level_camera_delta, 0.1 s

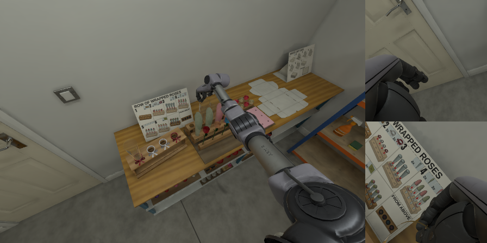R 124 655 692, 3 100 -1, -75 3 66, 0, tips 15 42 124, 21 55 125, 5 51 125, -12 42 56, -28 39 51. L -475 691 -131, 0 100 0, 74 0 -67, 96, tips 15 12 123, 26 -105 124, 5 -106 125, -16 -106 122, -40 -102 103. Base. Head -48 52. Camera 944, 0 79 61, 100 0 0

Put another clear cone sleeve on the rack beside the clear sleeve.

R501481500500500500500t501509497i500496498m500495498r500500500l500500500 B500500500
